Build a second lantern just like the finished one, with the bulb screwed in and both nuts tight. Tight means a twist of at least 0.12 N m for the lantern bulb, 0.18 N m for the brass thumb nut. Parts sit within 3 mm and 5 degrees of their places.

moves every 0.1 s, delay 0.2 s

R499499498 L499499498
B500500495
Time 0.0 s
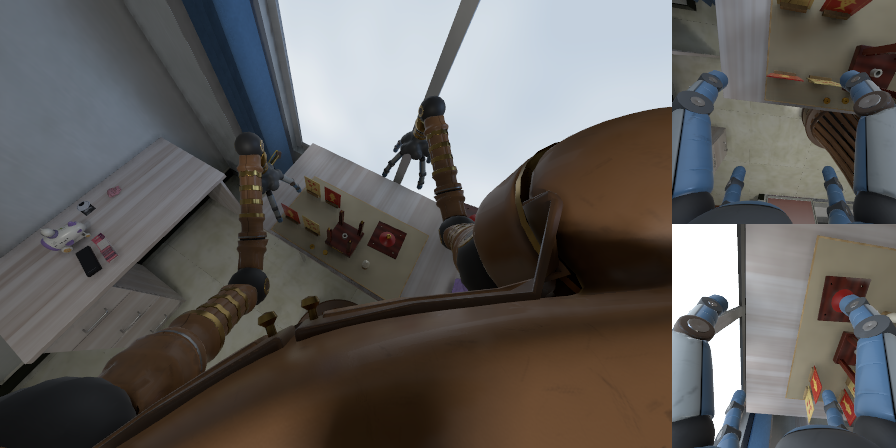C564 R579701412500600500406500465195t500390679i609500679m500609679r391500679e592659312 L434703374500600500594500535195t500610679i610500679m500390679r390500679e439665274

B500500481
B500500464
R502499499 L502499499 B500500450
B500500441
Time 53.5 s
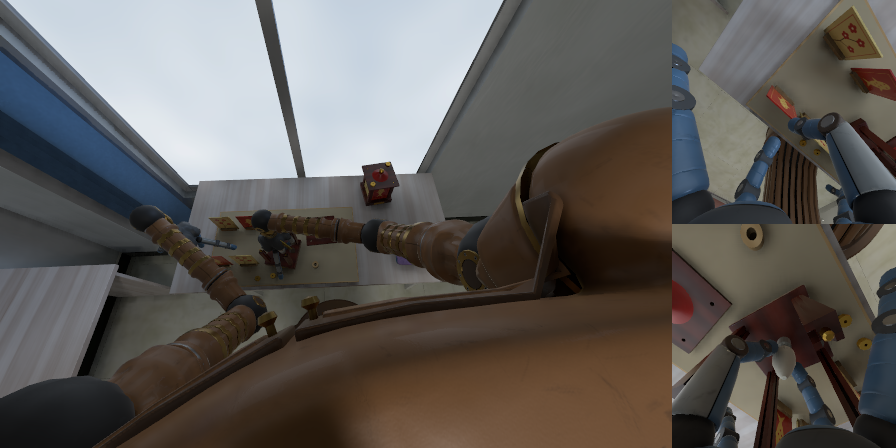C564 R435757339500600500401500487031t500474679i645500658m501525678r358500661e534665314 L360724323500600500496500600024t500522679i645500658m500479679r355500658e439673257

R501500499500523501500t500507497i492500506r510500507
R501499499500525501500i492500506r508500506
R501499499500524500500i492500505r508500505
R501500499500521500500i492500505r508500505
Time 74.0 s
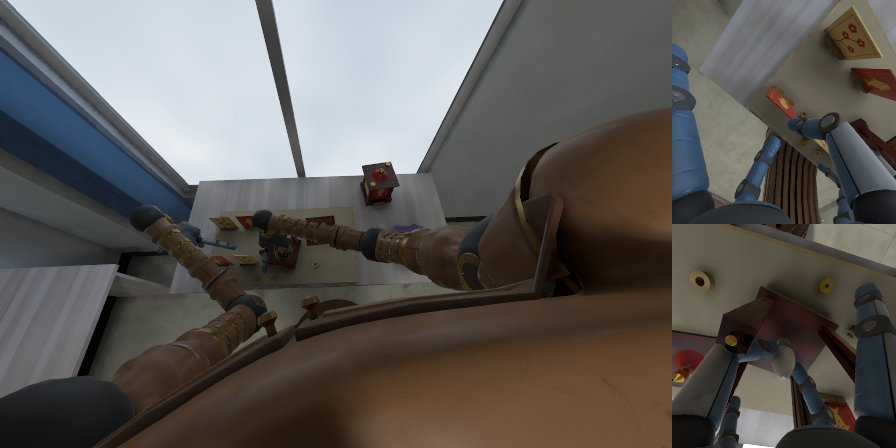C564 R435757338499600500412500547032t500474678i627500672m500526678r378500673e533668307 L360724324500600500496500600024t500522679i645500658m500479679r355500658e439673257

R501498500500471500500i502500498m500502500r495500497
R502499500500468500500t500498500i512500492m500502500r487500492
R502499500500471500500i522500484r483500489e502493514
R502499499500478500500t500498501m500502501r485500489
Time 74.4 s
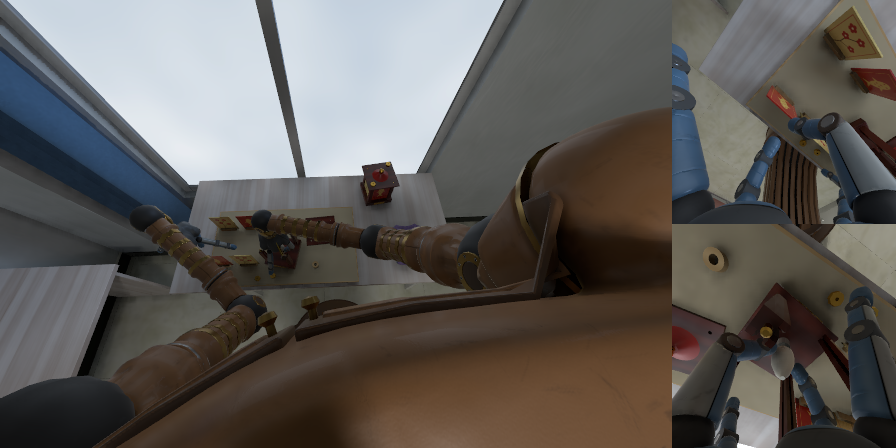C564 R434757338500600500402500518036t500472678i621500676m500528678r376500673e533667310 L360724324500600500496500600024t500522679i645500658m500479679r355500658e439673257

R502499500500488500500i512500491r490500492
Rr494500495
Ri505500496
R501499499i505500496
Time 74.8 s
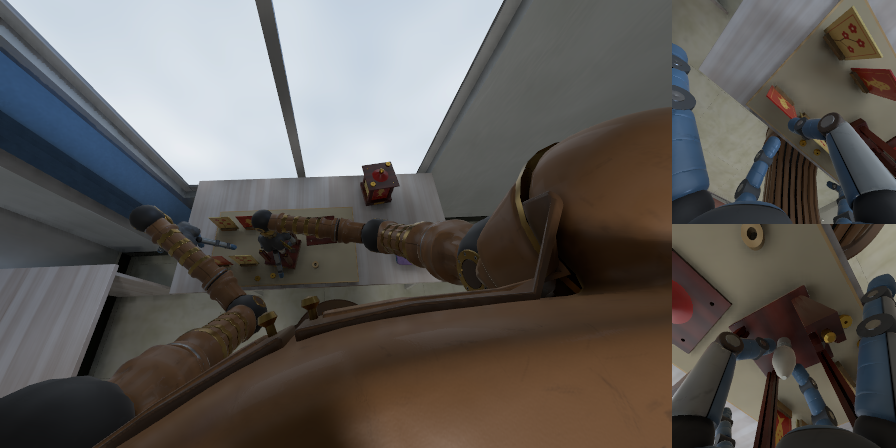C564 R435757338500600500401500484040t500470679i638500664m500530679r358500661e534665314 L360724323500600500496500600024t500522679i645500658m500479679r355500658e439673257

Rt500503500i505500496m500497500r499500499
Rt500505500m500495500
R501500499500501500500t500505500m500494500
R501500499500502500500m500497500
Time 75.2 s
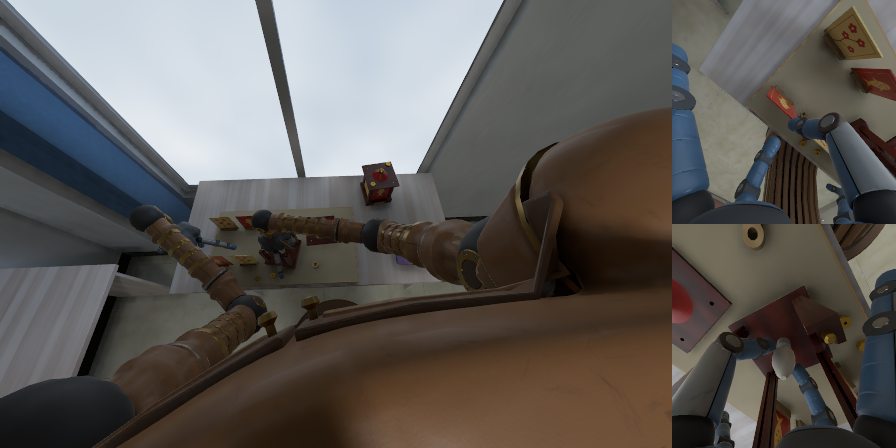C564 R435757338500600500401500484040t500470679i643500660m500530679r355500658e534665314 L360724323500600500496500600024t500522679i645500658m500479679r355500658e439673257

R501500500500503500500t500504498i499500501m500495497r502500502
R501500500500509501500t500506496i495500504m500491495r506500505
R502500499500516501500t500508496i493500506m499488494r508500506
R501499499500519500500i492500506r508500506
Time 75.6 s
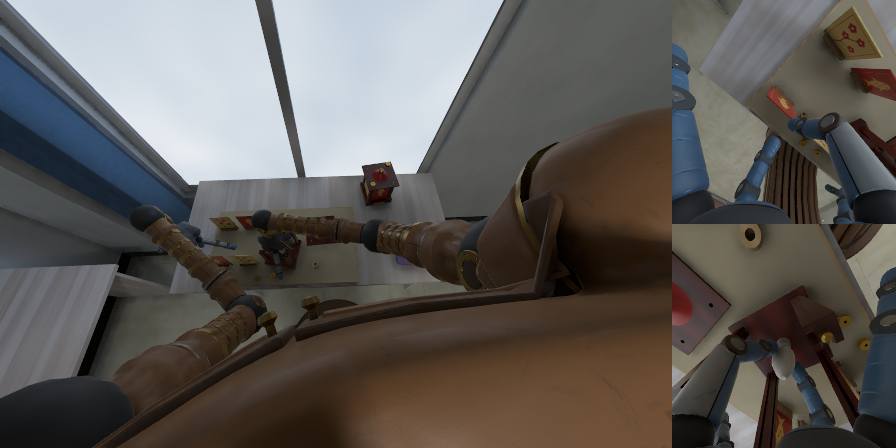C564 R435757338500600500401500489031t500475679i645500658m501525679r355500658e534665313 L360724323500600500496500600024t500522679i645500658m500479679r355500658e439673257

R501499500500520500500i492500506m499489495r508500506
R501499500500521500500i492500506r508500505
R501498499501522500500i492500505r508500505
R501499500501522500500i492500505r508500505
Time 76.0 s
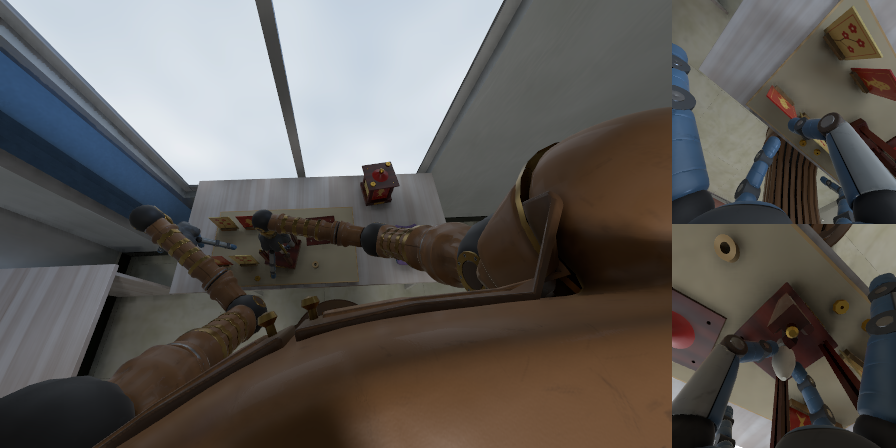C564 R435757338499600499401500514029t500476678i637500665m501524678r363500664e534667310 L360724323500600500496500600024t500522679i645500658m500479679r355500658e439673257

R501499500500520500500i492500505r507500504
R501499500500512500500i492500505m498490495r507500504
Ri491500505r507500504
hold
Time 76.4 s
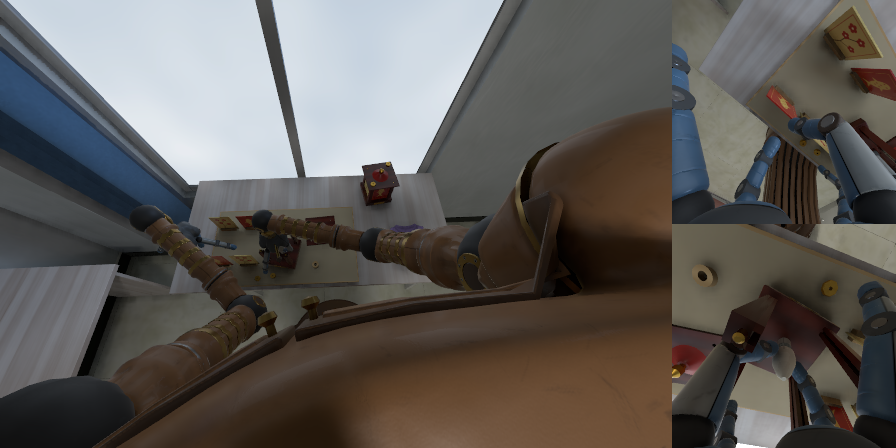C564 R435757338500600500411500545029t500475678i628500671m501524678r373500670e533668307 L360724324500600500496500600024t500522679i645500658m500479679r355500658e439673257

Ri495500502r505500503
Ri496500501r505500503
hold
Rt500504498i499500500m499495498r501500501
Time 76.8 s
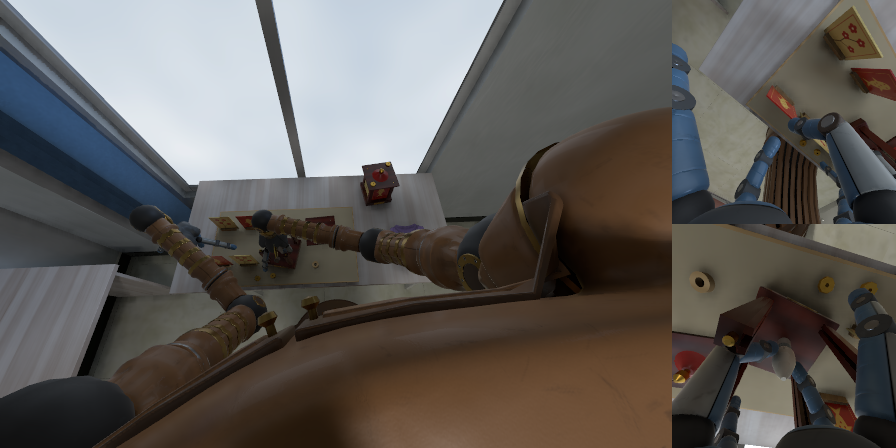C564 R435757338500600500412500548029t500475678i618500676m501524678r380500675e533668307 L360724324500600500496500600024t500522679i645500658m500479679r355500658e439673257

R501499499500499501500t500501500i503500499m500499500r497500498
Rt500499500m500501500r497500498
R501499499500498500500t500498500m500502500
R501499499500492500500t500498499m500502499e499496508
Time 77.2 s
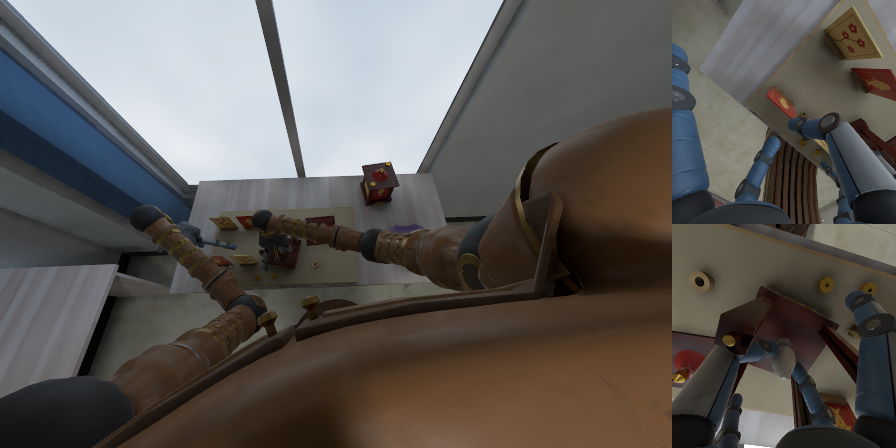C564 R435757338499600500412500548030t500475679i617500676m501525679r382500676e533668307 L360724324500600500496500600024t500522679i645500658m500479679r355500658e439673257

R501499499500482500500t500497500m500503500
R501499500500474500500t500498500
R501499499500469500500i501500500m500502500r498500499
R502498500500469500500t500499500i513500493m500502500r488500493
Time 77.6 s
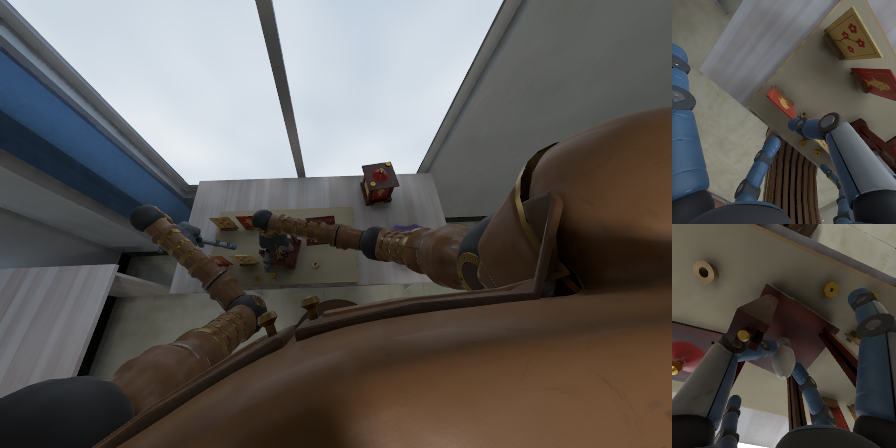C564 R435757338499600500406499535035t500472678i619500675m501527678r380500674e533667309 L360724324500600500496500600024t500522679i645500658m500479679r355500658e439673257

R502499499500474500500t500499500i519500489r481500489
R502499499500483500500r482500488
R502499499500492500500i512500491m499501500r486500490
Rr492500493
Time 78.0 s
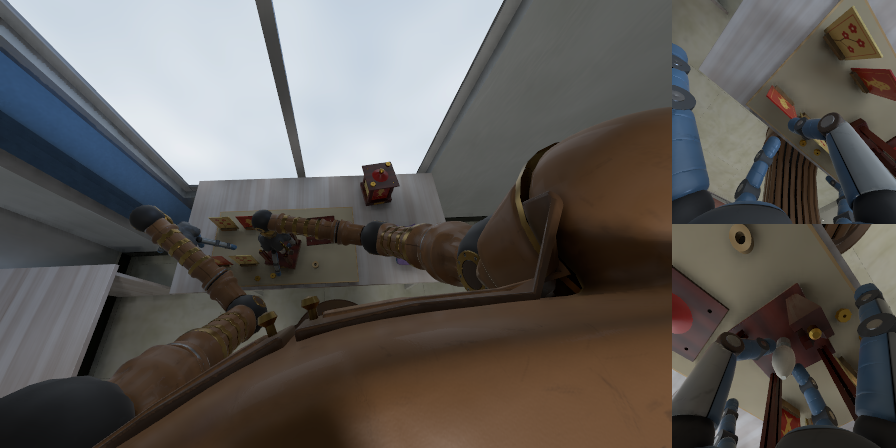C564 R435757338500600500401500487039t500470679i634500668m501529678r366500667e534665313 L360724323500600500496500600024t500522679i645500658m500479679r355500658e439673257

Ri508500493r494500496
Ri508500493
R501500499500501500500t500504500i506500494m500496500
hold
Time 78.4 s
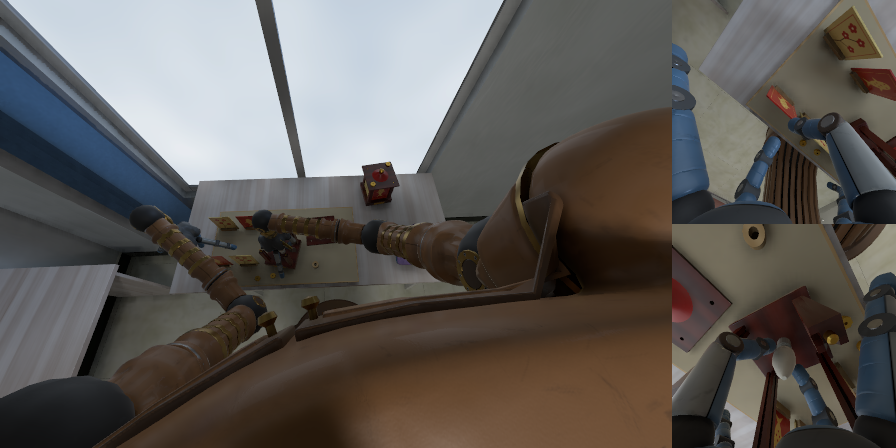C564 R435757338500600500401500483040t500470679i640500663m500530678r356500659e534665313 L360724323500600500496500600024t500522679i645500658m500479679r355500658e439673257

R501499500500502500500t500504500
Rt500504500m500496500
R501499499500506500500t500501500m500499500
R501499499500513501500t500503498i504500496m500496498r502500502e499500500
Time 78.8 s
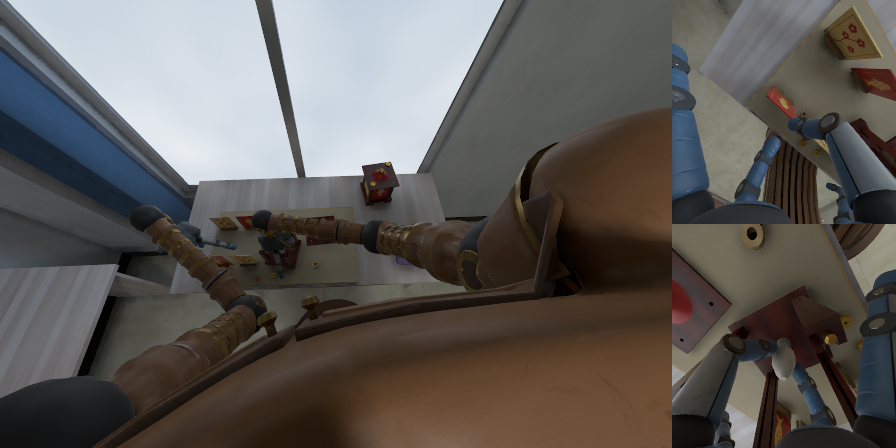C564 R435757338500600500401500486033t500474679i641500662m500527678r354500658e534665313 L360724323500600500496500600024t500522679i645500658m500479679r355500658e439673257

R501499499500518501500t500506496i501500500m500491495r508500506
R501499499500520500500t500508496i496500503m500490495
R501499499500521500500i493500505r508500506
R501499499500521500500i492500506m499491496r508500506
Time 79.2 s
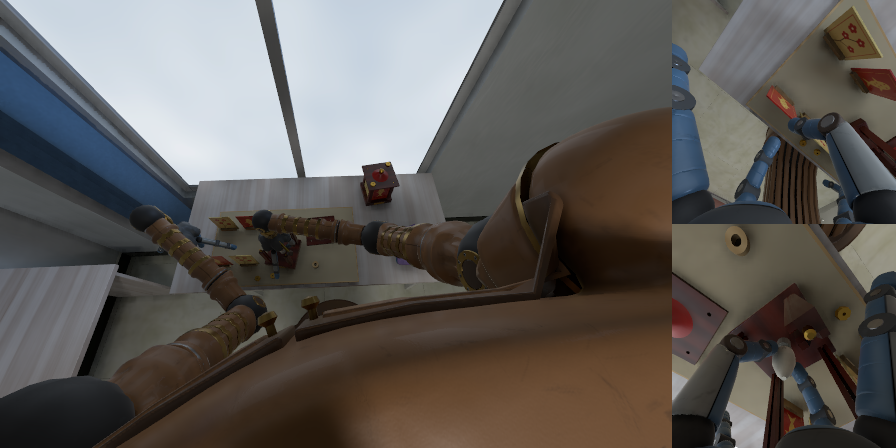C564 R435757338499600500400499503031t500475678i640500663m501525678r357500660e534666312 L360724323500600500496500600024t500522679i645500658m500479679r355500658e439673257

R501499499500521500500i492500506r508500505
R502499499501521500500i492500505r508500505
R502499499501516500500i494500504m499490496r508500505
R501499499500507500500r508500505
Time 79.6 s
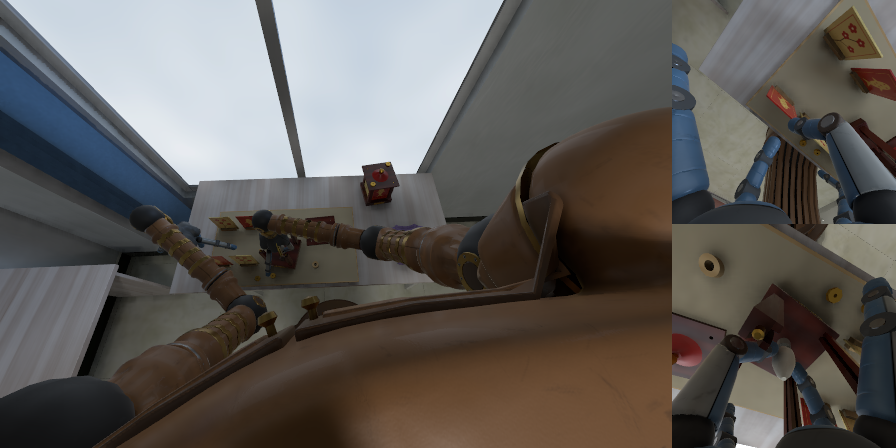C564 R435757338500600499406500535030t500475678i632500669m500525678r367500668e533667308 L360724323500600500496500600024t500522679i645500658m500479679r355500658e439673257

Rt500505498i495500502m499491496r508500505
R501499500500500500500t500503499i498500501m499495498r508500504
Rt500502499i501500499m499497498r502500501
Rt500501499i502500499m500498499r499500499
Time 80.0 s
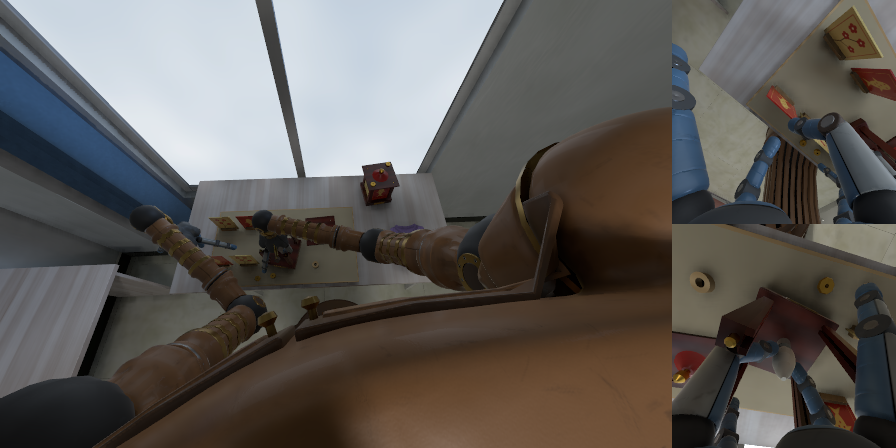C564 R435757338500600500412500548030t500475678i624500673m500525678r378500674e533668307 L360724323500600500496500600024t500522679i645500658m500479679r355500658e439673257

Rt500501500m500499500r496500498
R501499500500499500500t500499500m500501500
R501500500500498500500m500501500
R501500500500492500500t500498500m500502500
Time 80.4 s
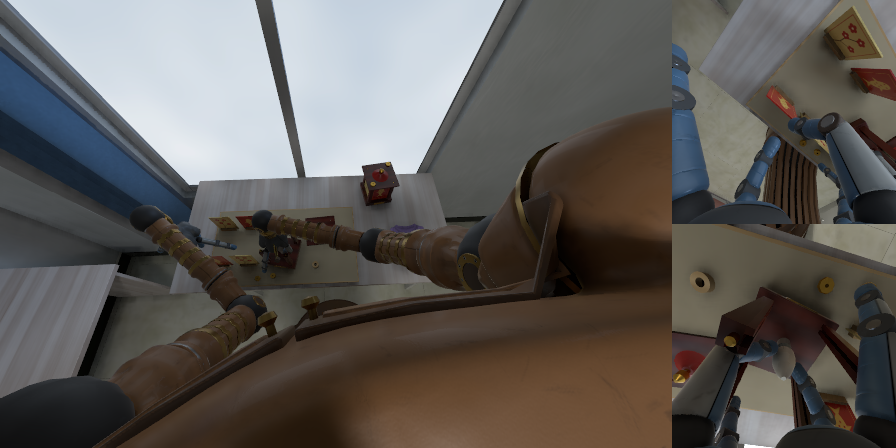C564 R435757338500600500412500548032t500474679i626500673m500526678r378500674e533668307 L360724324500600500496500600024t500522679i645500658m500479679r355500658e439673257

R502499499500482500500t500498500m500503500
R502499499500473501500m500502500
R501499499500468501500t500498500i507500495m500502500r492500495e502494514
R501499499500470500500i514500491r486500491
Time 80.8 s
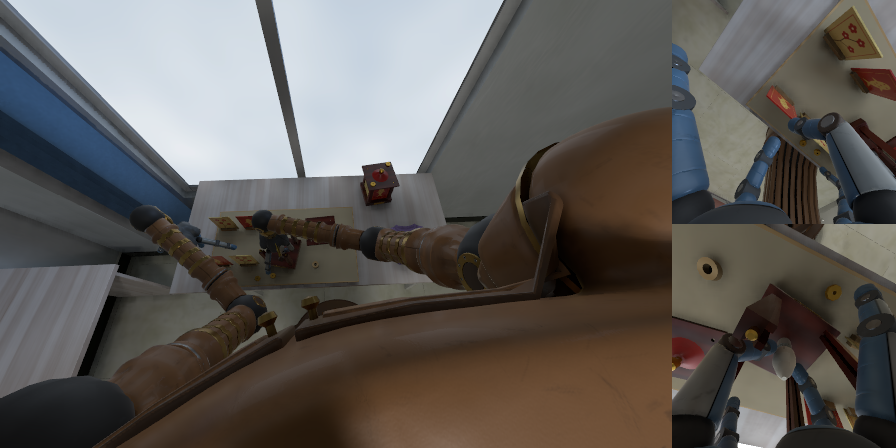C564 R435757338499600500403499524037t500472679i626500673m500528678r377500673e534667309 L360724324500600500496500600024t500522679i645500658m500479679r355500658e439673257

R501499500500475500500i515500489r485500490
R502499499500483500500t500499500i512500490r487500491
R502499500500492500500i505500496m500501501r490500493
R501499499i503500497r493500495
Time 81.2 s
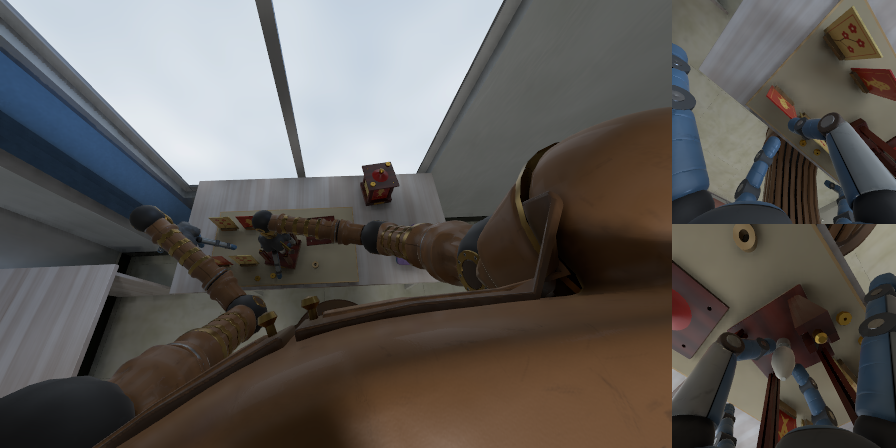C564 R435757338499600500401499485039t500471679i638500664m500529678r362500663e534665313 L360724323500600500496500600024t500522679i645500658m500479679r355500658e439673257

Ri503500497r496500497
Ri505500496
R501499499500501500500t500505500i508500493m500494500
hold
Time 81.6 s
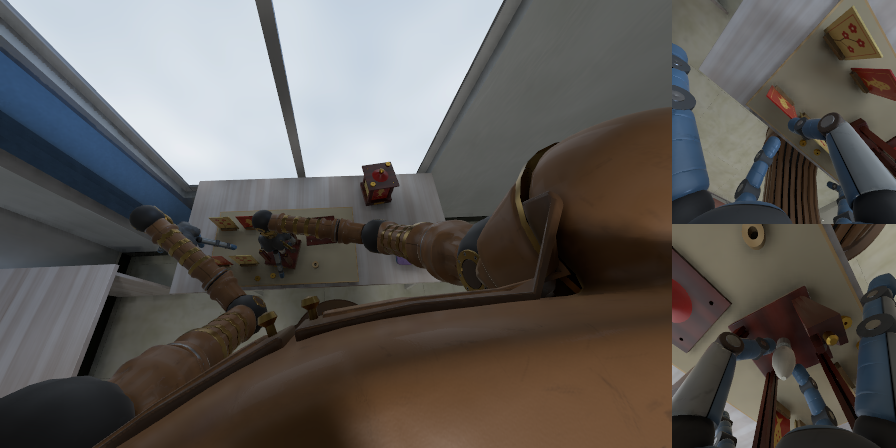C564 R435757338500600500401500484041t500470679i637500665m500530679r355500658e534665313 L360724323500600500496500600024t500522679i645500658m500479679r355500658e439673257

R501500499500501500500t500505500m500494500
R501500499500502500500t500502499m500497498
R501499499500506500500t500504497i502500498m500493496r502500501
R501499500500513500500t500507496i498500502m500489494r506500505
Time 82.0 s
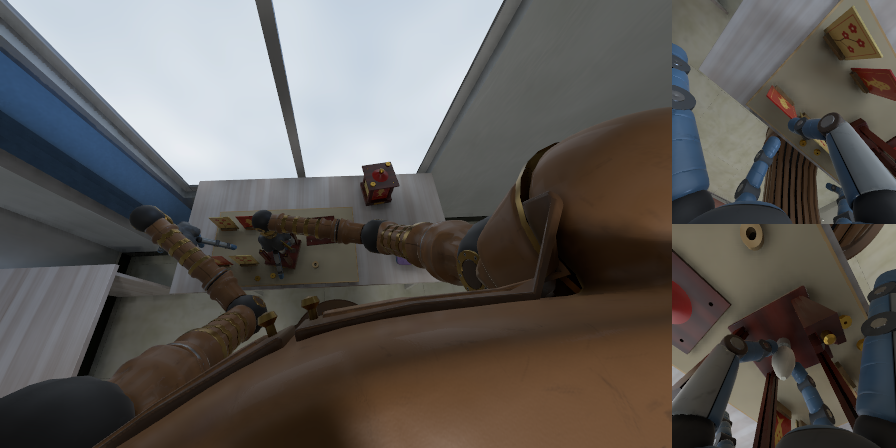C564 R435757338500600500401500485032t500474679i642500661m500525680r354500658e534665313 L360724323500600500496500600024t500522679i645500658m500479679r355500658e439673257

R501499500500518500500t500508496i493500505m500489494r508500506
R501499500500520501500t500507497i492500506m499489495r508500506
R501499500501521501500i492500506r508500506
R501499499501521500500i492500505m497490495r508500506
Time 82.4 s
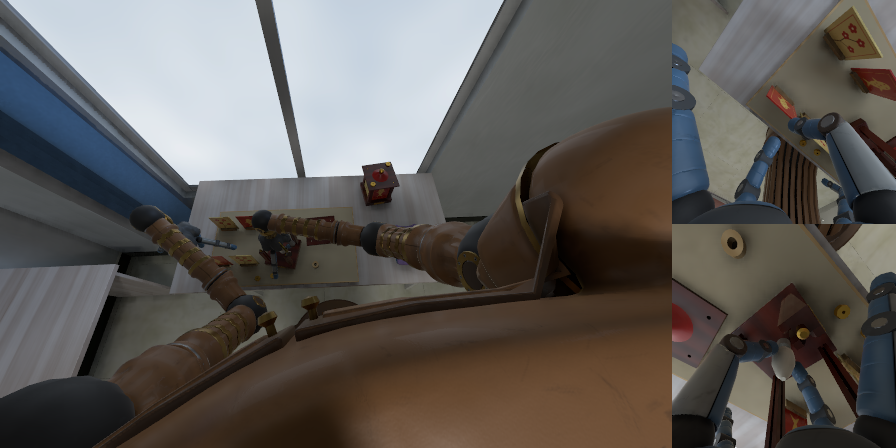C564 R435758338499600499401500510029t500475678i636500666m502524678r362500664e534667310 L360724323500600500496500600024t500522679i645500658m500479679r355500658e439673257

R501499499500521500500i492500505r508500505
R501499500500521500500i494500504r508500505e497501499
R501499500500516500500i493500504r508500505
R501499500500508500500m499490495r508500505
